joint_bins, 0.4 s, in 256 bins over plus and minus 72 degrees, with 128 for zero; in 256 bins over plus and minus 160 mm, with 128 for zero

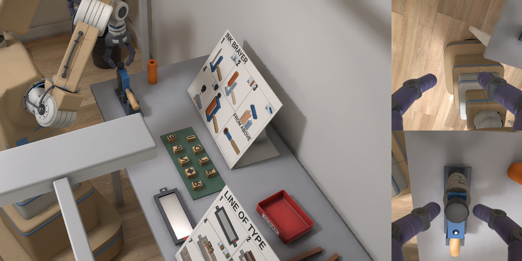R joints 146 -5 -136 91 -38 51 -152, 405 -88 150, 0 0 -100, 94 -34 0, 37, tips 0 -27 146, 0 26 147. L joints 142 6 -111 83 -84 49 -109, 388 127 229, 0 0 -100, 0 -100 0, 46, tips 0 32 146, 0 -31 147. Torso joints 381. Base. Camera -356 -1225 1266, 49 47 -74, 72 -69 4

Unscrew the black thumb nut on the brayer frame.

121 132 140 124 107 124 190 73 128 128 128 128 128 128 128 128 128 128 128 128 128 94 128 128 128 128 128 128 128 128 128 128
